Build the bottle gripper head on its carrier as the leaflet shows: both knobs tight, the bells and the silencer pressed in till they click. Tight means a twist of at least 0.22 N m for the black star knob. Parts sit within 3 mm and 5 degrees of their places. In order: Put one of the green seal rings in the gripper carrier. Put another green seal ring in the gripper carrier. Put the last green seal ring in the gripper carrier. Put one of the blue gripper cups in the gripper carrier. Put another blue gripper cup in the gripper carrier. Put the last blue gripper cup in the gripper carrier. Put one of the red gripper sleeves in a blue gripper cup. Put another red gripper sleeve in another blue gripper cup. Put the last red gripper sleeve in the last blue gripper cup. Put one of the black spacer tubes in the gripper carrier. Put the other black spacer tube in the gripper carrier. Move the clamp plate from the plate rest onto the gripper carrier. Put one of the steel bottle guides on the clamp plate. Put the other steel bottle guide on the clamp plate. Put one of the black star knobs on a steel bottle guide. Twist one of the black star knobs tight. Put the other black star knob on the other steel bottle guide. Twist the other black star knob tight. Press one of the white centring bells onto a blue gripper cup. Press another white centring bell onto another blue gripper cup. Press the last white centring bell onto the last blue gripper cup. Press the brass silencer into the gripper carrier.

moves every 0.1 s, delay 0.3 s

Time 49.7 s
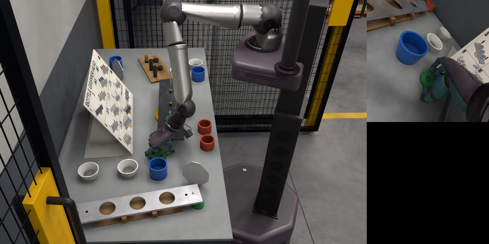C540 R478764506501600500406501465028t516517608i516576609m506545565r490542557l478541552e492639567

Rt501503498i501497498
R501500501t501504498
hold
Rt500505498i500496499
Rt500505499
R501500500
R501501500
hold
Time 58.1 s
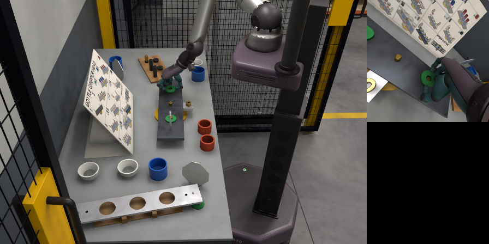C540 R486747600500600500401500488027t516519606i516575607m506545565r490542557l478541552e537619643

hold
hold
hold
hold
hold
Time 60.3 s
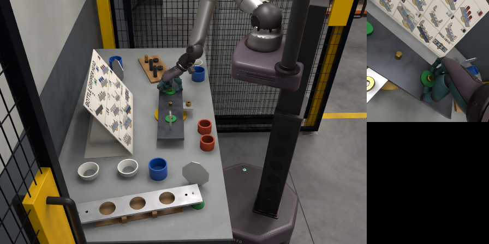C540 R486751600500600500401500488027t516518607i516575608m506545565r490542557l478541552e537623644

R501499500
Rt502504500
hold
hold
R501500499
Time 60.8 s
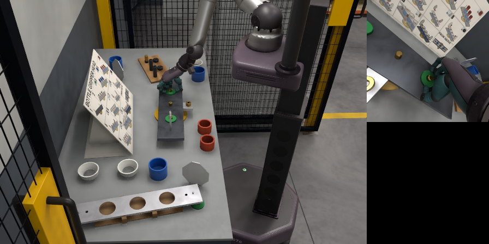C540 R486751600500600500401500488027t516518607i516575607m506545565r490542557l478541552e536624644

hold
hold
R501501499
R501502499
hold
R501503499
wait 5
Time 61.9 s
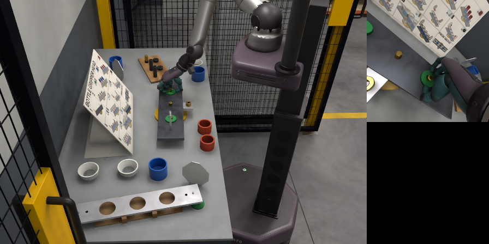C540 R486751600500600500401500488027t517518606i516575607m506545565r490542557l478541552e536623644

hold
R501503499
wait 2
R501500499t500502500i500497500
R501498500t500501500i500499500
R501497500t499498500i500502500
R500497499t499496502i499504502
R500496499t499495503i499504504
R500494499i499503503
R501491500m500499503r500500502l500500502
R501487500m500499505
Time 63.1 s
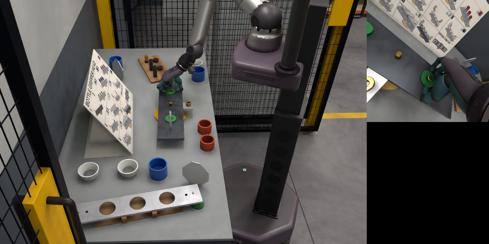C540 R486751600500600500401500488031t516515608i516578608m506545565r490542557l478541552e536623644

R501480501m500500506r500497504l501497503
R500475500m500500505r500497504l501498503
R500471497t499500500m500500504l500500503
R501471493r500500502l500500503
R501473488m500500502r500500502
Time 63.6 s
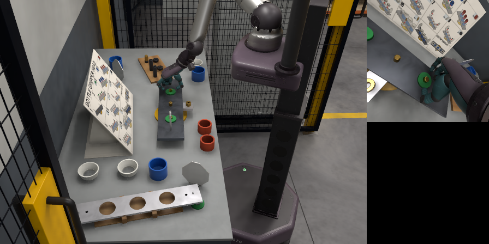C540 R486745600500600500401500488035t516513610i515580611m506544570r490540561l479539555e537618643

R501476485l500500502
R501484488r500500502l500500502
Rr500501501
Rr500501501
Rr500501501
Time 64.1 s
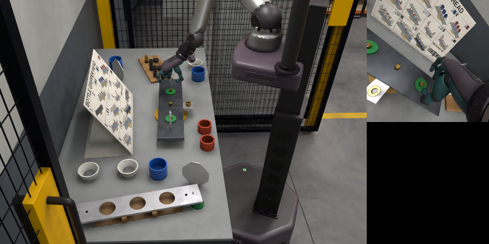C540 R486734596500600500401500488035t515513610i515580611m506544574r490539564l478539559e538606637

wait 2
Rt500500501i500502502m500500501
Rt501496507i501507509m499501512
Rt503488512i502516513m498514534
Rt500480512i506520510m499536546
Rt497482506i506513505m501557536
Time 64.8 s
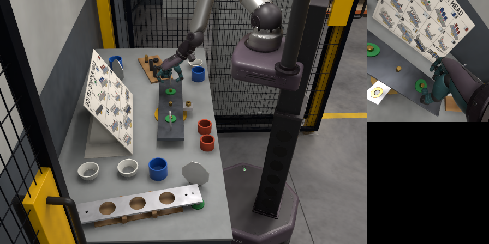C540 R486733595500600500401500488035t515513611i515582612m506544575r490540566l478539560e538604636

Rt499488501i506504502m502548516
Rt500494499i504503500
Rm500510499
hold
Rm500502500
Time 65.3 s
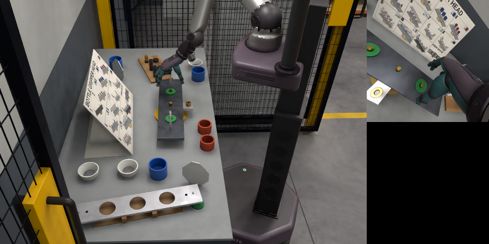C540 R486733595500600500401500488096t515489623i523603625m506601626r490540566l478539560e538604636

R501499499t500507502i500497501m500496500
R502496494t500516502i500488501m500488500
R502491488500499500500t500515501m500488500
R502485480500498500500i500491499m500489500
R501479473500496500500t499500500i500503499m500498500l500500499
R500474467500495500500t500501500i500500499m500498500e494475475
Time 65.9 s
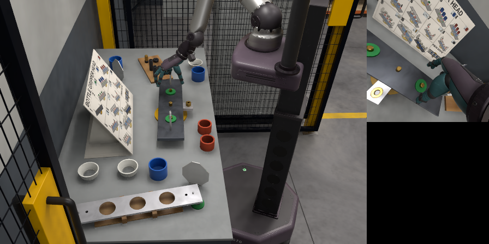C540 R486733595500600500401500488091t515495625i524599626m506601625r490540566l478539560e538604635

R500470463500495500500t500501500i500498500m500498500
R500468460500495500500l501500500
R500469458500495500500
R500472457500494500500
R502475455500494500500
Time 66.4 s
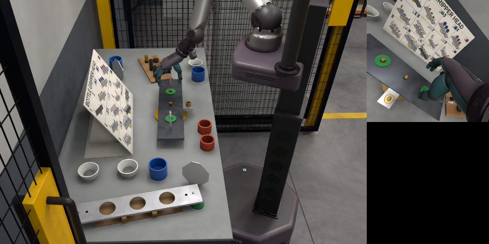C540 R486724584500600500401500483073t515504625i524592625m506592625r490540566l478539559e535595627

R503480453500493500500
R505486451500493500500e490487467
R505491451499492500500
R506495451499492500500
R506499452500491500500
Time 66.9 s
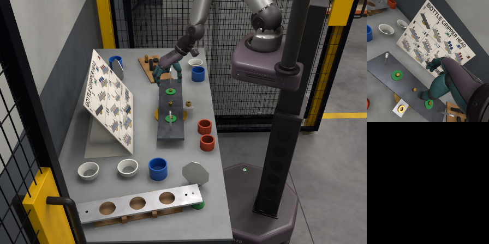C540 R486713565500600500403500475071t515504625i524590625m506590625r490540566l479539559e533583609

R505501452500491500500
R505501452500491500500
R506499451500491500500
R507498450500491500500
R508498450499492500500
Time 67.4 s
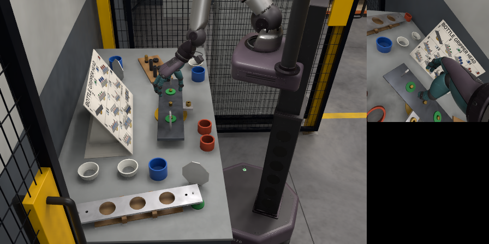C540 R488711544500600500407501463071t515504625i524590625m506590625r490540566l479539559e526581596

R507499450499492500500e487505469
R507500451499491500500
R506500451500491501500
R507500452500491501500
R510500452500491501500
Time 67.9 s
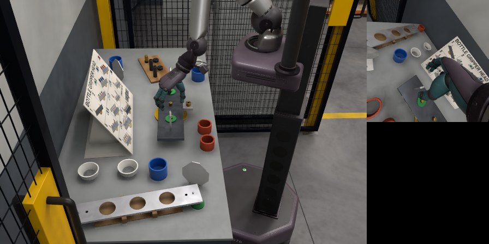C540 R490711523501600500412501452071t515504625i524590625m506590625r490540566l479539559e521582582

R512500452501491501500
R514500452501490502500
R516500451502490502500e499506464
R518501451502490502500
R519502451502489502500
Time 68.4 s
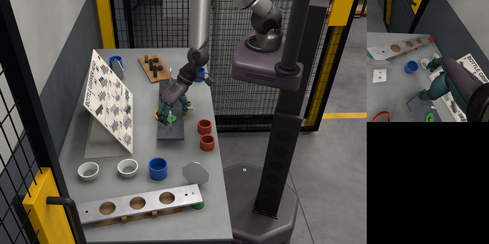C540 R493711502500600500420500441071t515504625i524590625m506590625r490540566l479539559e518584567

R519502452502489503500
R519501453502489503500
R519500454502489503500
R520499454502489503500
R519499453502489503500
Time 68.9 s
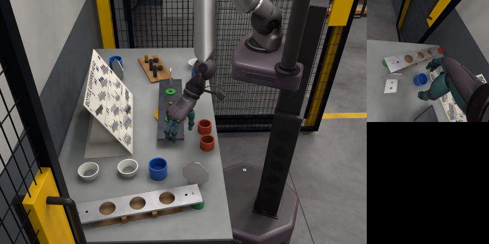C540 R500712481497600504430500429071t515504625i524590625m506590625r490540566l479539559e518587551

R519500452502490503500
R518505455501491503500
R517510460501491502500
R514518469501493502500
R511525477501494502500
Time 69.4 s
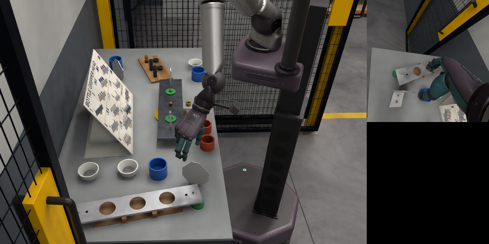C540 R508712461492599506442500419071t515504625i524590625m506590625r490540566l479539559e523590535

R508534485
R505541492e484539482
R503547498
R502550500
R502549501
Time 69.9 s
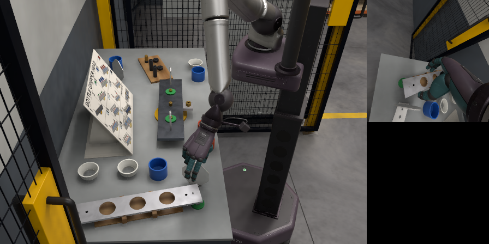C540 R513721448488599507450500413071t515504625i524590625m506590625r490540566l479539559e523599523

R502545501
R501538501
R501530502
R500519502
hold
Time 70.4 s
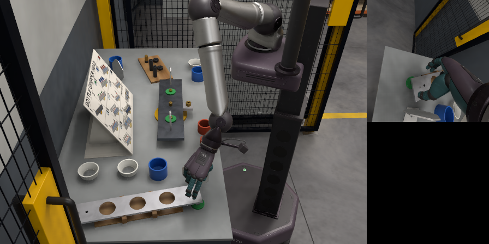C540 R514741447488599507451500413071t515504625i524590625m506590625r490540566l479539559e517617517

hold
hold
hold
R501500500
R502501500
